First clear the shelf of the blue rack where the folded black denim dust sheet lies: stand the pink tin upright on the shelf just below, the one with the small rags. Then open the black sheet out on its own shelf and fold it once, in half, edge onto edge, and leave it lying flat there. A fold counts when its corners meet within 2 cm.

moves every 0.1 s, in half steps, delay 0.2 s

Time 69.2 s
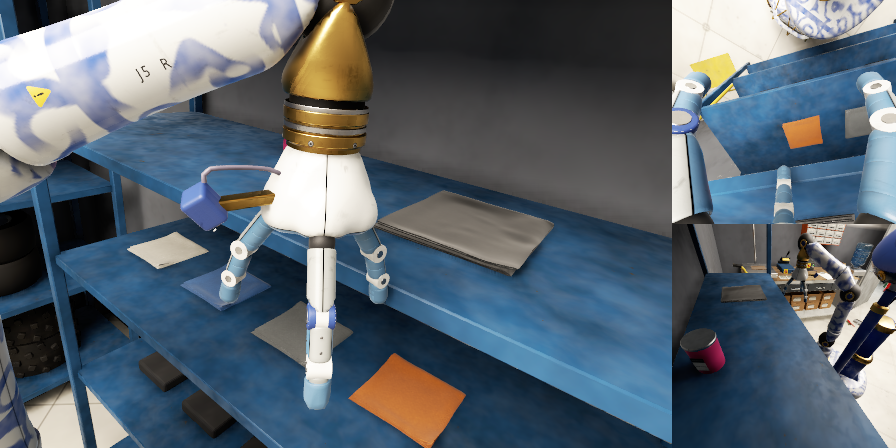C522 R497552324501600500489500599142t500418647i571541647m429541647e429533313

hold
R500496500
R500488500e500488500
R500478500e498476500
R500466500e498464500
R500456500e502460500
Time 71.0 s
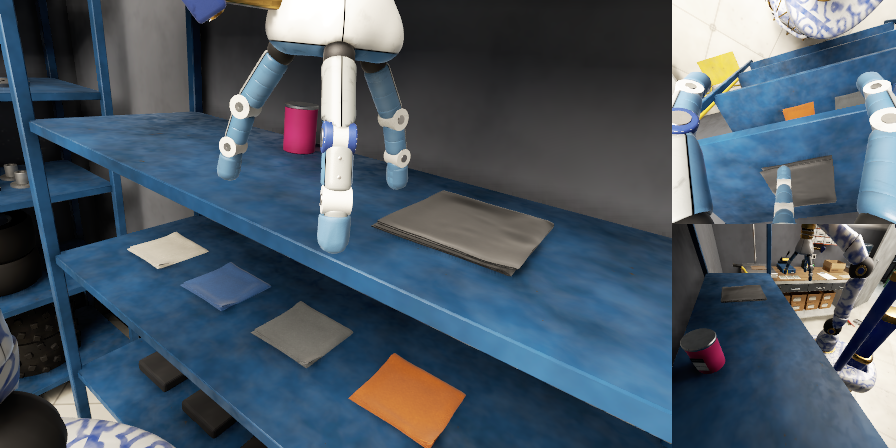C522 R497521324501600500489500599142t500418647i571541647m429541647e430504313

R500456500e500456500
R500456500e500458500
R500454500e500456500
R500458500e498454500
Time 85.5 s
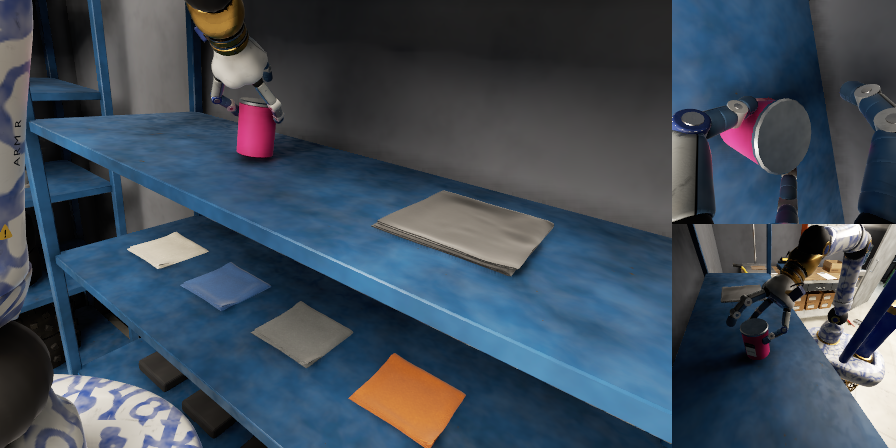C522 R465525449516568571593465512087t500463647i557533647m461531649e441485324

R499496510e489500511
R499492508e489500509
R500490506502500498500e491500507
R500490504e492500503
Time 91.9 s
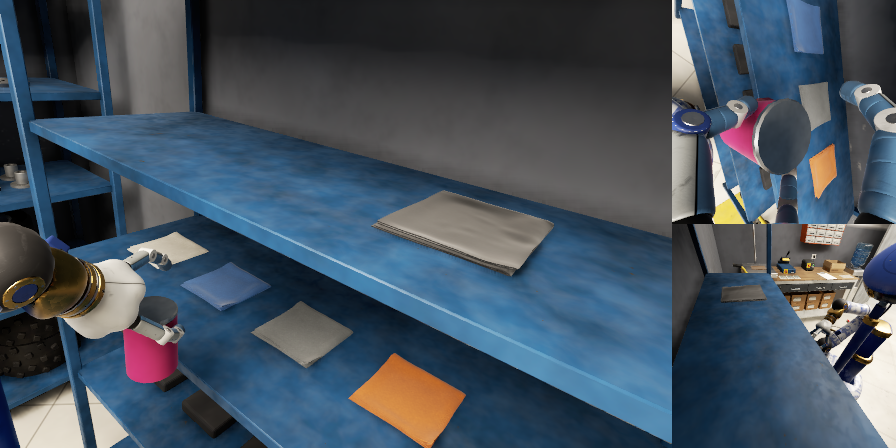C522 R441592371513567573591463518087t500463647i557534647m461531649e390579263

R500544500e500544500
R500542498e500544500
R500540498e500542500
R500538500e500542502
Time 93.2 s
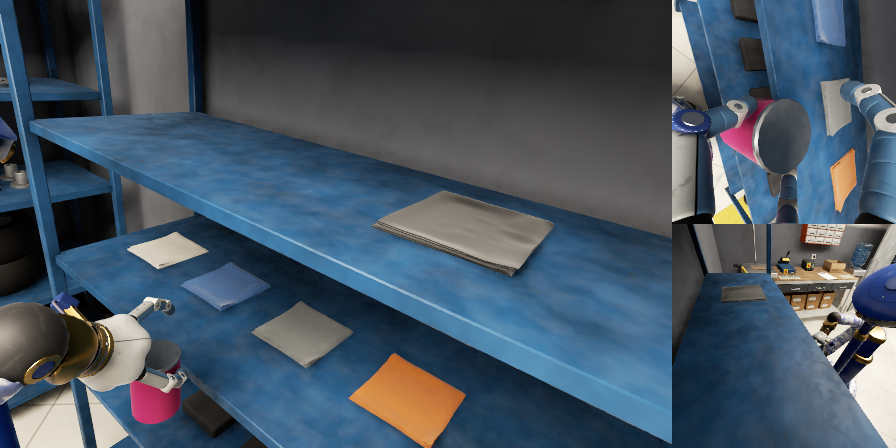C522 R441609371513567573591463518087t500463647i557534647m461531649e390598264

R519504588
R520504602
R521504610
R521502612
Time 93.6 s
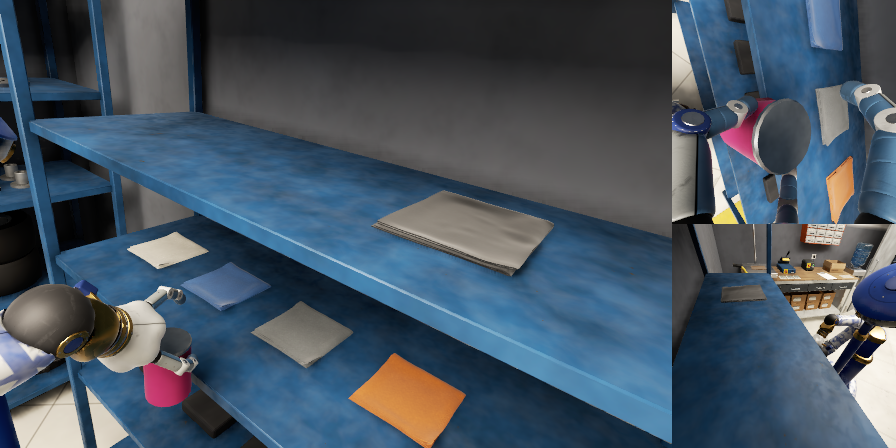C522 R443610384513568572591463518087t500463647i557534647m461531649e396586275

R521502612
R522504606
R517506586
R511510559
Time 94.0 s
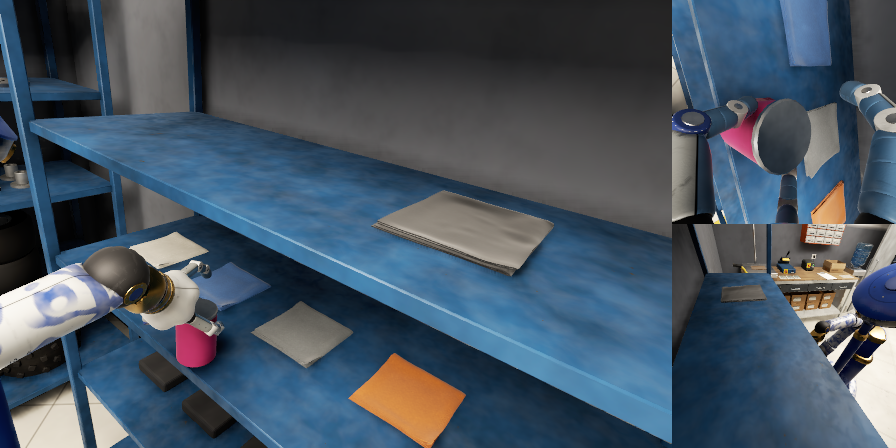C522 R448611408513568572591463519087t500463647i557534647m461531649e406575293

R506516531
R503520512
R500516502
hold
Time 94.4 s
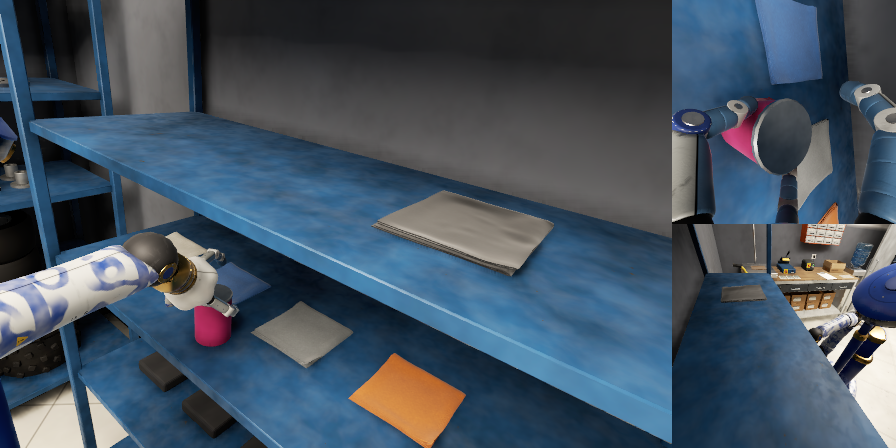C522 R450613419513567573591463518086t500463647i557534647m462533648e410572299

hold
Rt500489500m493503500
Rt500472500m482510498
Rt500470499m478511497
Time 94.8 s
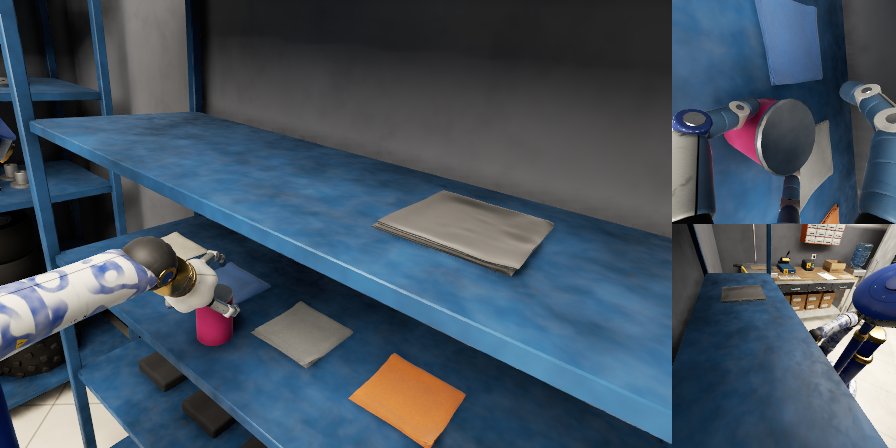C522 R449614419513567573591463518086t500464646i557534647m464535648e410572299

R500504500t500470496m479509496
Rt500484499m487500499
Rt500493501m495494501
Rm499492501
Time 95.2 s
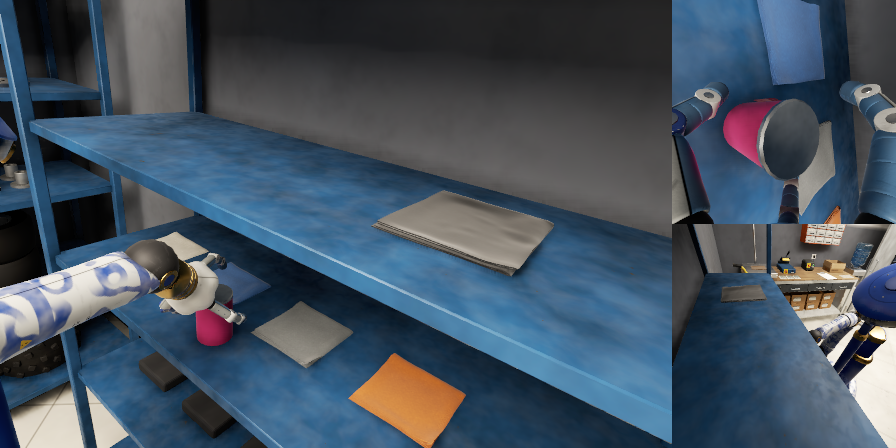C522 R450615419513567573591463518126t500428644i557534647m440545645e410572299

Rt500502501m501494501
Rm501496500
Rt500502500m500498500
hold
hold
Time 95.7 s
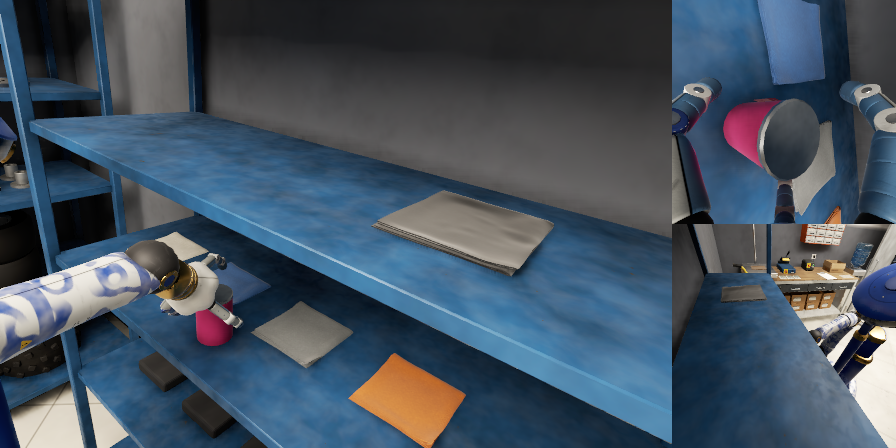C522 R450615419513567573591463518123t500429646i557534647m439536647e410572299

R494496471
R489492441
R484490417500502500500
R487492405496504502500
R492494395488506505500e465540435
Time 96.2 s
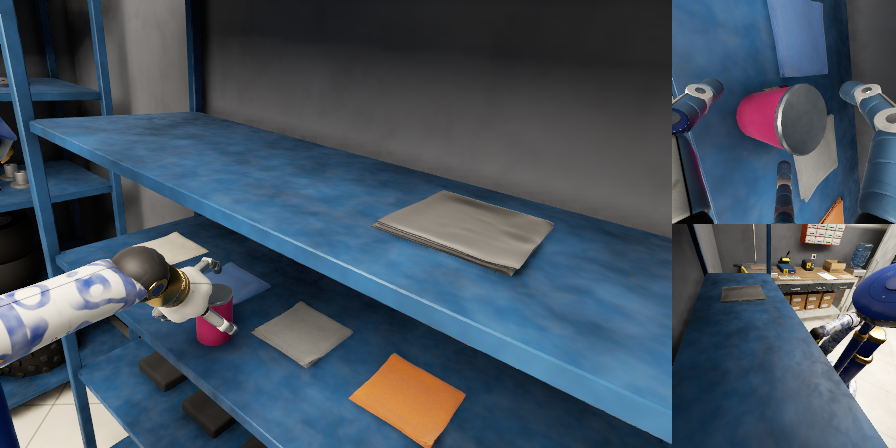C522 R448614409513567573591463517123t500430646i557534647m439536647e405576290

R498496392479512506500e476534444
R509500390473516508500e473530464
R511500388469518510500e467524481
R513502391467520509500e479518486
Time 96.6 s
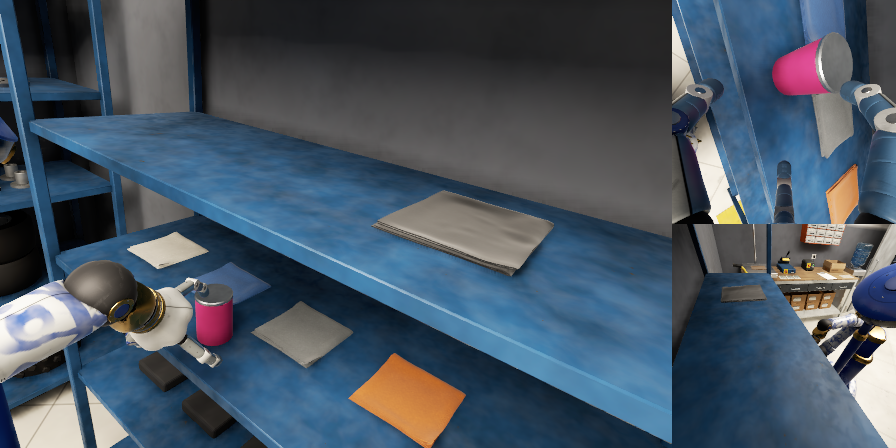C522 R448613386516575564594468514123t500430646i557534647m439536647e398584278

R512500393467520509500e485514489
R511500411473518508500e488510497
R509500433479514506500
R505500462486508503500
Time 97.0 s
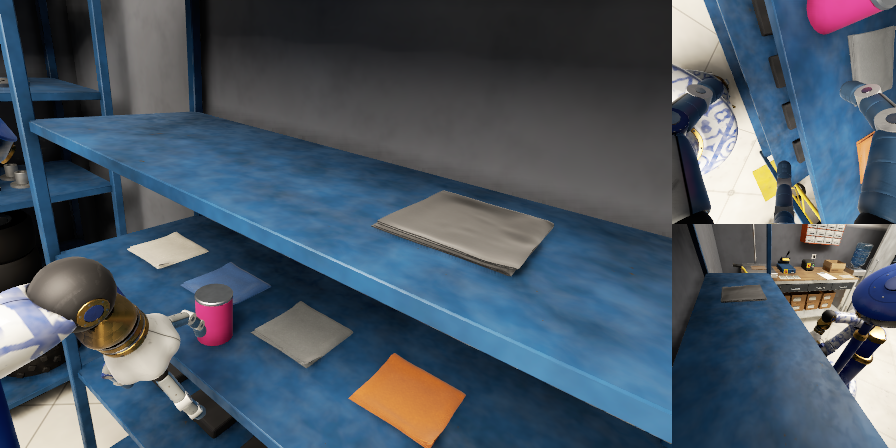C522 R450614364518587546597476507123t500430646i557534647m439536647e393588275

hold
hold
R502500500
hold
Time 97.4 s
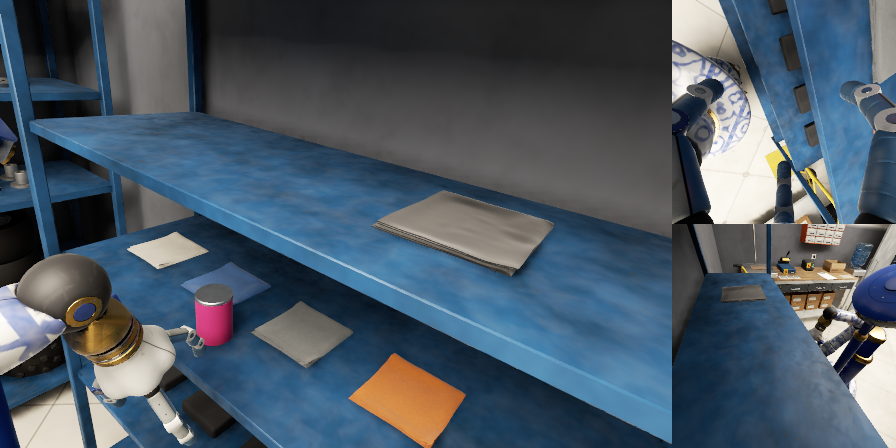C522 R451614359518590541597478505123t500430646i557534647m439536647e393588275

hold
hold
R502500500
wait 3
R500498500
R500494500e500492498
R500486500e500484498
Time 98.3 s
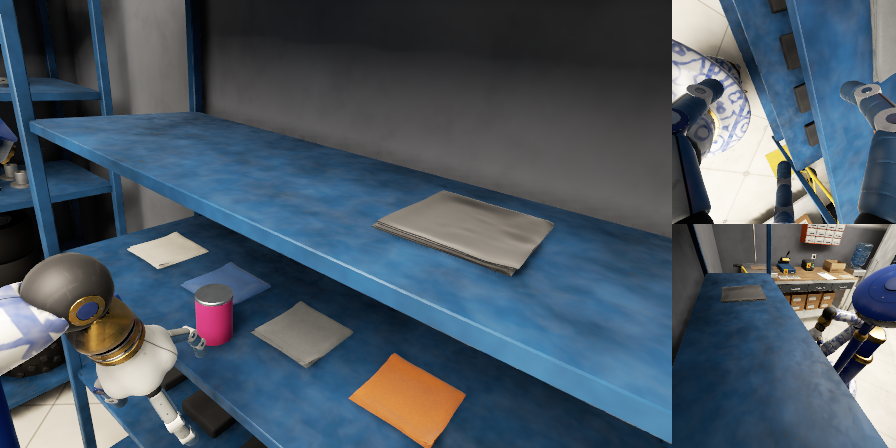C522 R451614359518590540597478505123t500430646i557534647m439536647e393588276

R500478500e500476500
R500470500e500470500
R500462500e500462500
R500456500e500458500
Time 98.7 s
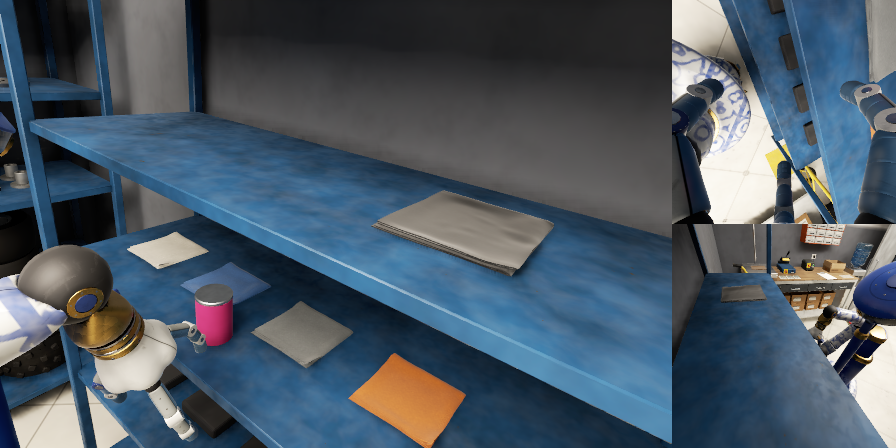C522 R451611359518590540597478505123t500430646i557534647m439536647e393583275

R500452500e500456502
R500446500e502454502
R500450500e502454502
R500454500e500456502
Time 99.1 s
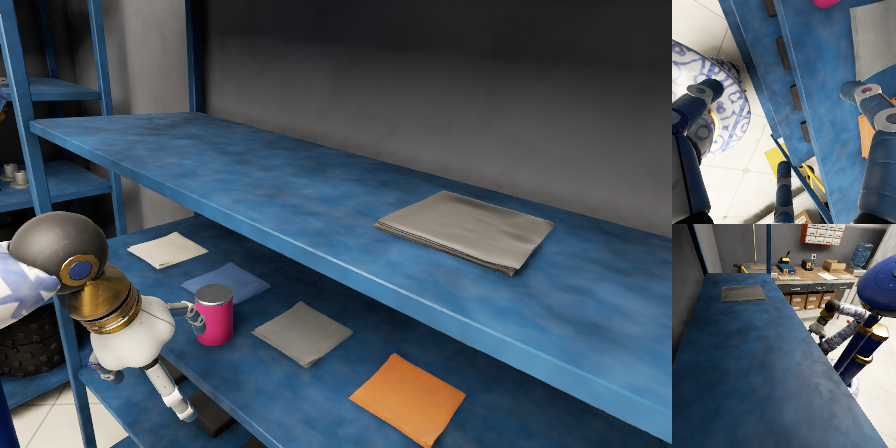C522 R451601359518590540597478505123t500430646i557534647m439536647e393574276

R500456500e500458500
R500460500e500458500
R500460500e500458500
R500460500e500458500
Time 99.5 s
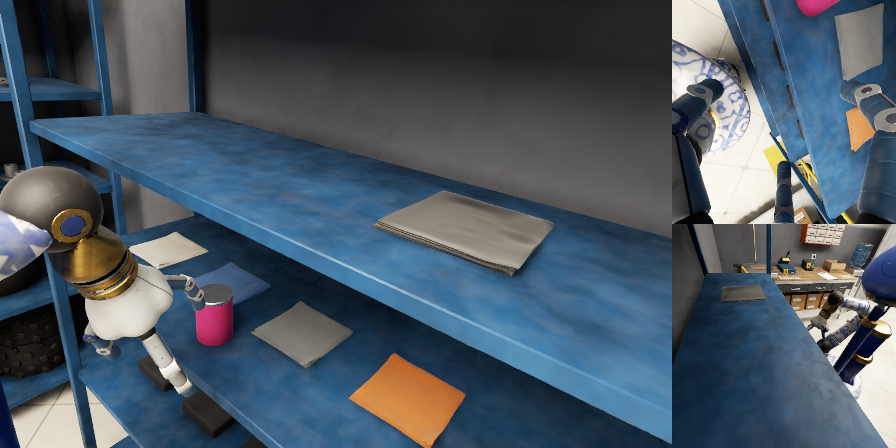C522 R451591359518590540597478505123t500430646i557534647m439536647e393565276

R500458500e500458500
R500454500e500456500
R500456500e500456500
R500456500e500456500
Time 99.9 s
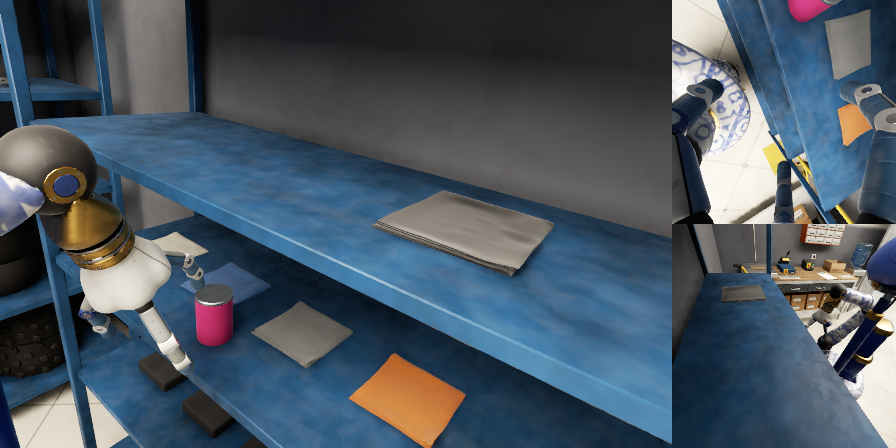C522 R451582359518590540597478505123t500430646i557534647m439536647e393556276

R500458500e500456500
R500456500e500456500
R500456500e500456500
R500454500e500456500
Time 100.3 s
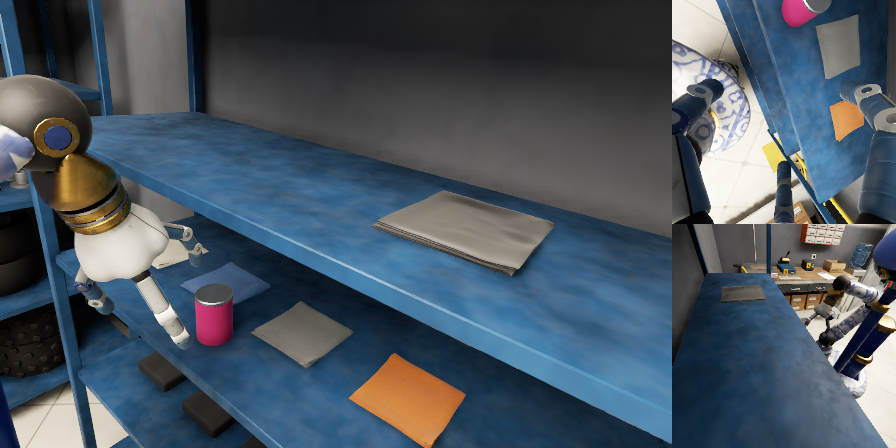C522 R451573359518590540597478505123t500430646i557534647m439536647e393547276

R500456500e500456500
R502456500e500456500
R502458500e500458500
R500456500e500458500
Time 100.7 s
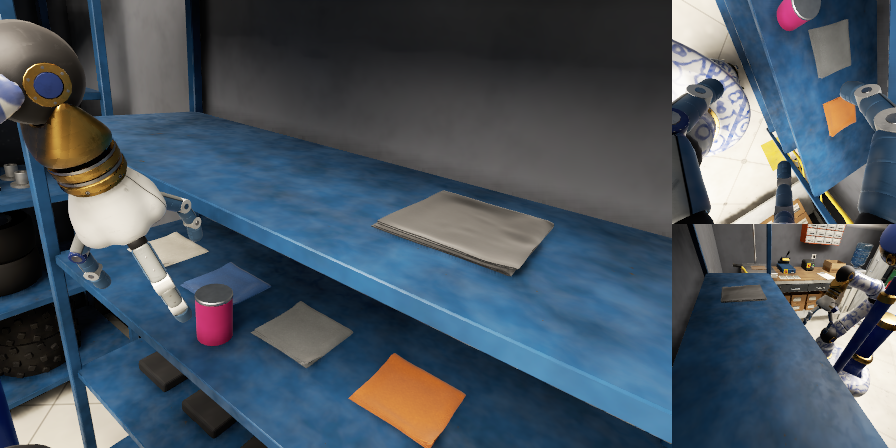C522 R451563359518590540597478505123t500430646i557534647m439536647e393537276

R500458500e500458498
R500460500e500458498
R500458498e500458500
R500458498e498458500
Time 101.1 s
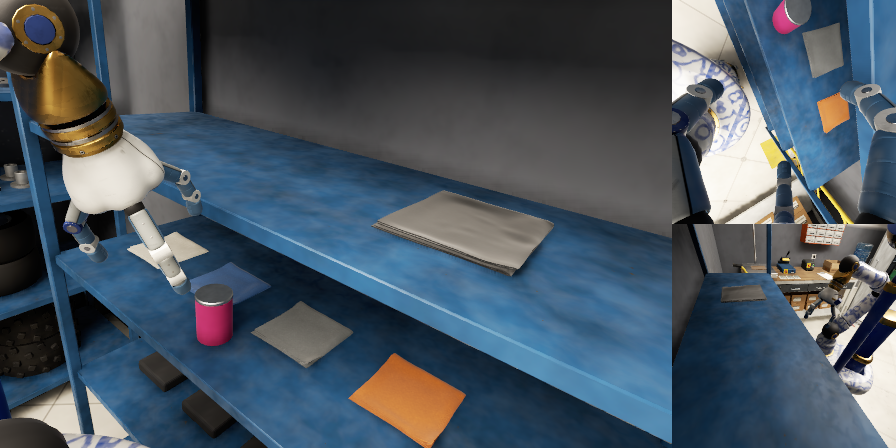C522 R451555359518590540597478505123t500430646i557534647m439536647e393528276

R500456500e500456500
R500456500e500456500
R500454500e500456500
R500456500e500456500
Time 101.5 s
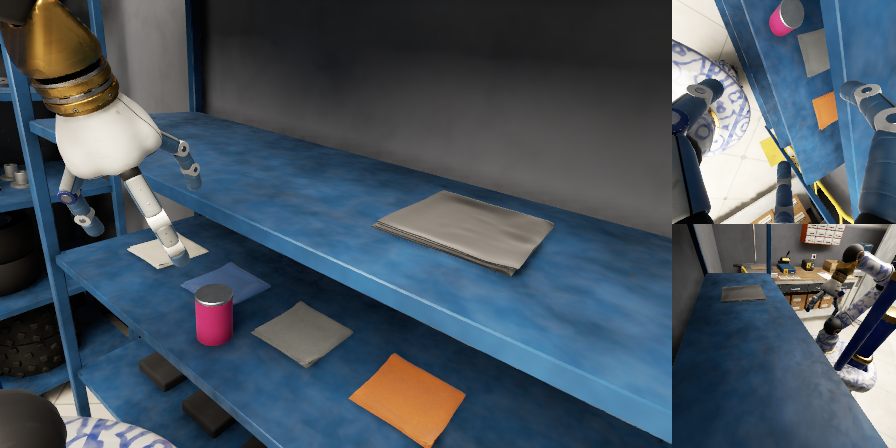C522 R451545359518590540597478505123t500430646i557534647m439536647e393519276

R500456500e500456500
R500458500e500456500
R500462500e498458500
R500468500e498460498
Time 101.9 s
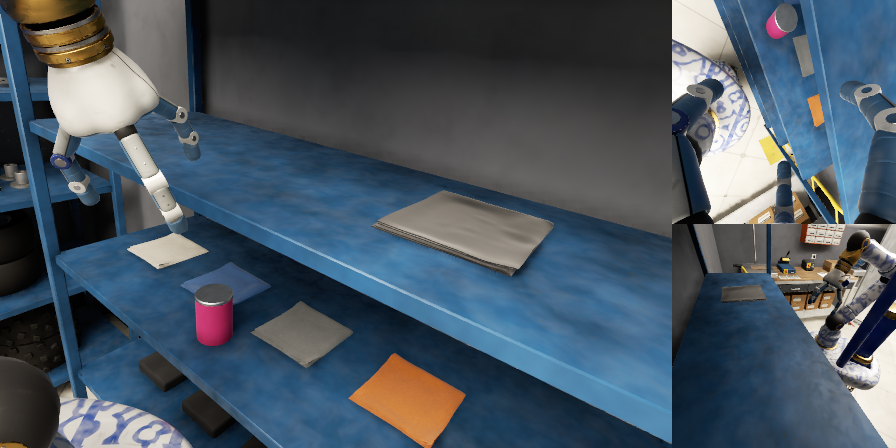C522 R451536359518590540597478505123t500430646i557534647m439536647e393510276

R500474500e498468498
R500482500e500480498
hold
hold
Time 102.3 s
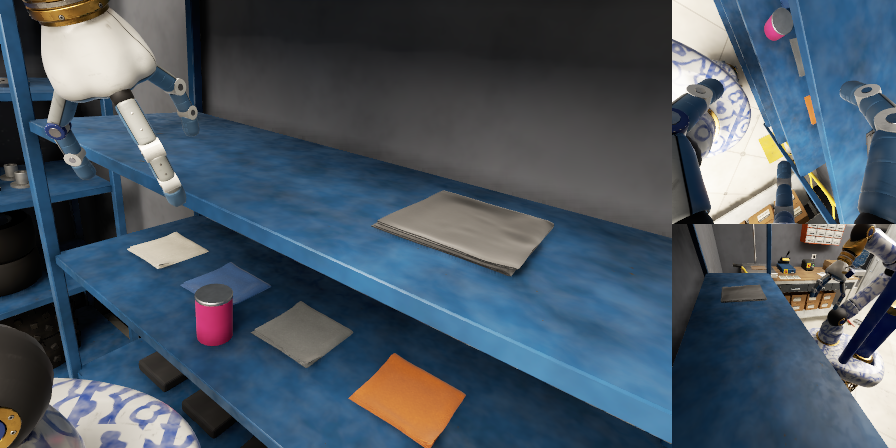C522 R451530359518590540597478505123t500430646i557534647m439536647e393503275

R506498500500502500500t500501500
R526502504498508504500t500506500i496497500m505497500
R551508510494516506500t500512500i491494500m510494500
R579514514489526507500t500511500i491494500m510494500
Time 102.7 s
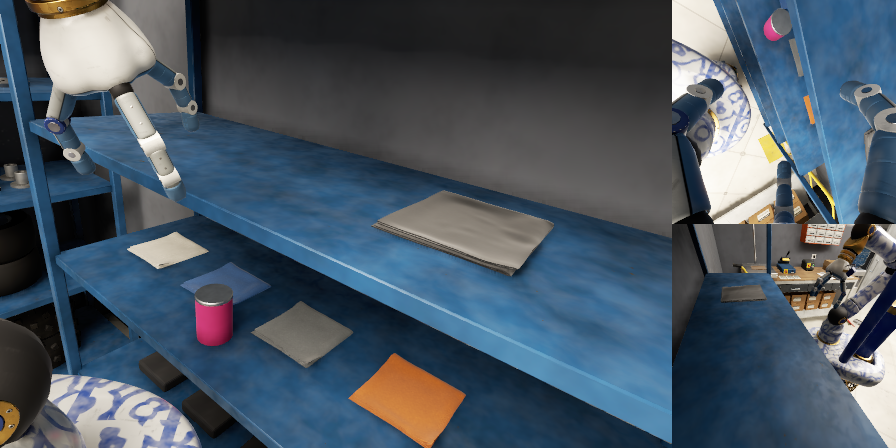C522 R451530359518590540597478505123t500430646i557534647m439536647e393503275

R597518516487532509500t500509500i492495500m510494500
R603520518487534509500t500505500i496498500m504497500
R607520518487532509500t500504500i497499500m504497500
R607518518492526505500t500497501i495498500m505497500
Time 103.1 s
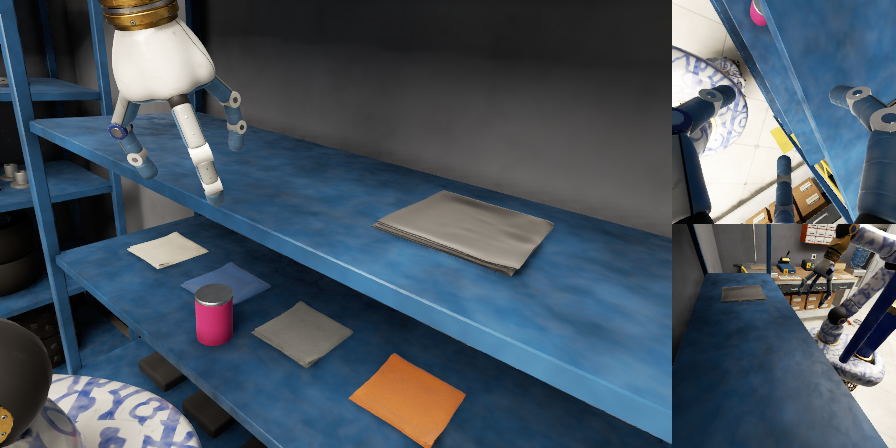C522 R466532361519593531598484490099t500442646i549528647m449530647e399494287

R605518518496520498500t500510500i480488497m521488498
R603516516505512488500t500501500i500500499m502499500
R603514516509504483500t500508499i495497499m506496499
R605510518505498488500t500498500i510506501m491505501
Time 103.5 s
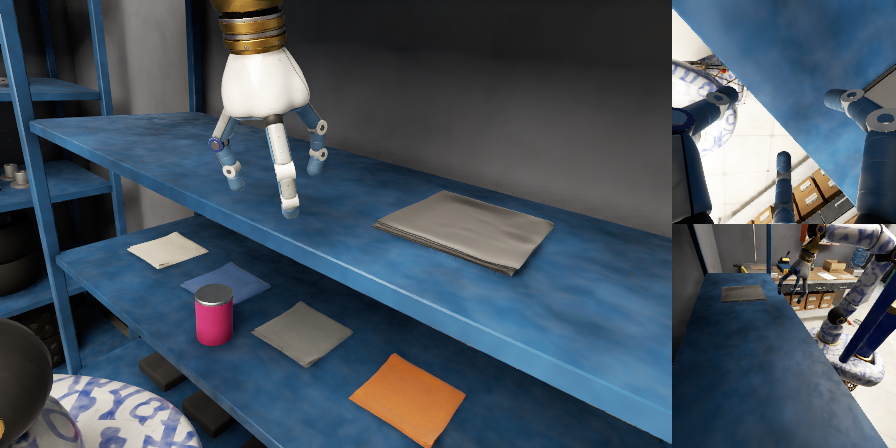C522 R489536365519596521595487472086t500444647i541524647m457524647e414486303

R607508520496494498500m494504500
R609510523488492505500
R609510523485492509500
R609510523485492511500
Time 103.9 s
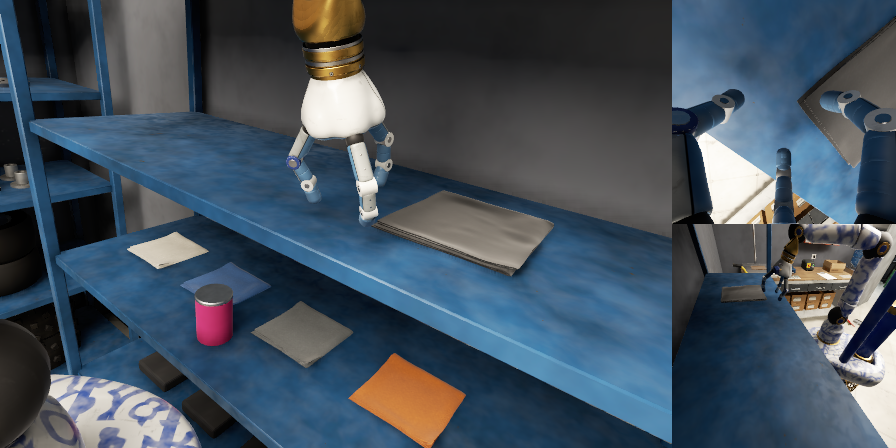C522 R513539370523595522595483473086t500448647i544525647m456525647e434484315

R605512520483490511500
R601512520483490511500
R591510519485492511500
R559508515489496511500
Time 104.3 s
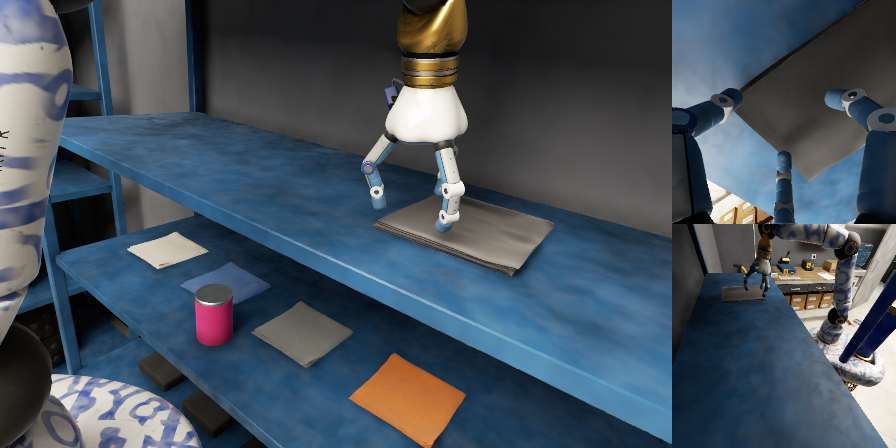C522 R533541374514598512597488480089t500447647i545526647m455526646e454488327

R526508506491498511500
R506506502493500511500
R500508500493500511500
R500514500
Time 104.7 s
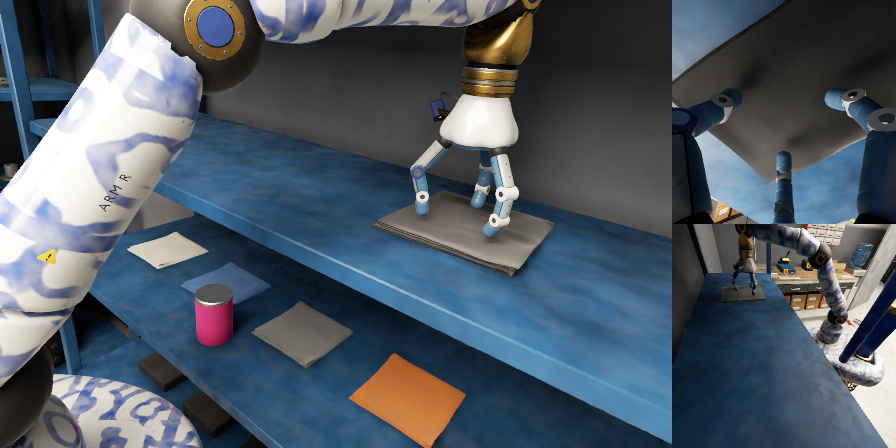C522 R546543376504600503599497484089t500447647i545526647m454526646e475500338

R500518500
R498512500
hold
hold
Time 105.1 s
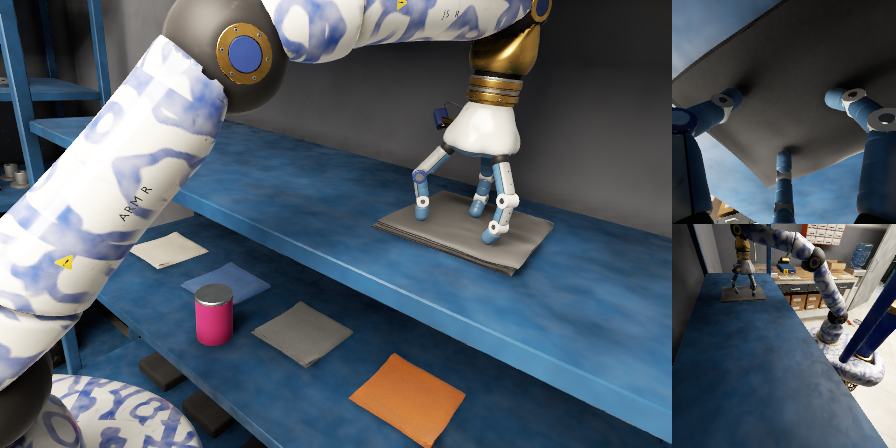C522 R546546376500600500599500484089t500447647i546527647m455527646e476501339

R498504502500492502500
R494504502500482502500
R492504501500478500500i501499500
R492504501500476500500
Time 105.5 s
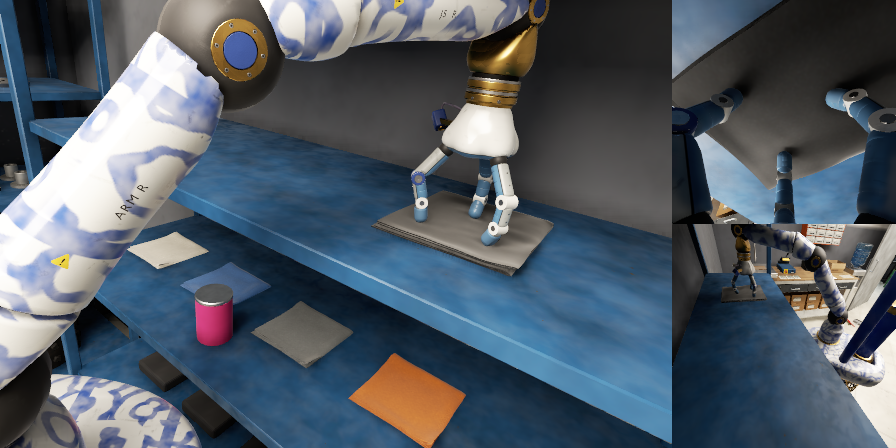C522 R545546376500600500599500488090t500447647i545527646m454527646e476501338

R492504501500474502500t500499500m499499501
R492504501500476502500
R490504501500476502500m500500501
R490504503500476502500i502498501
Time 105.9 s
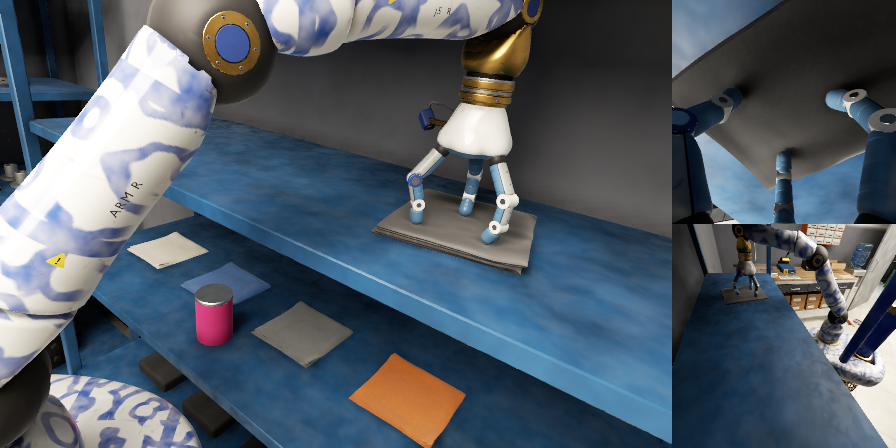C522 R544546377500600500600500505090t500447647i545527646m454526646e475500337

R492504503500474502500t500499499
R492504501500474502500
R490506501502476502500t500500499
R490506501502476502500t500501500i502499500m500501500
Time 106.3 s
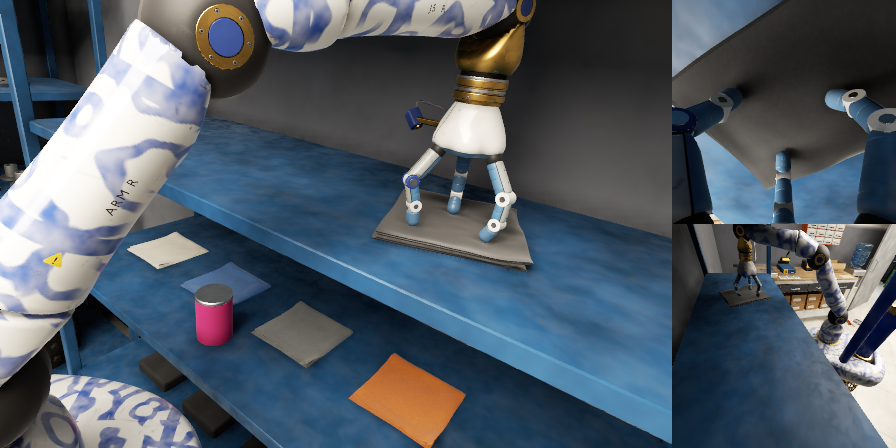C522 R542546377500600500597500523090t500446646i545527647m454526647e473499337

R490506503500474502500t500501501i503499500
R492506503500474502500i503499500
R492504503500476502500
R490504501500476502500
